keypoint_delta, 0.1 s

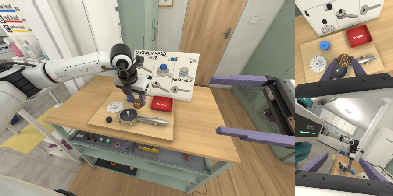R 174 169 186, -97 7 23, 19 -34 92, 128. L -48 351 391, 11 95 29, 93 0 -38, 52. Camera 464, 0 64 77, 100 0 0

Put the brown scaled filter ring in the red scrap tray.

R500500500 L542502524495500501520500499
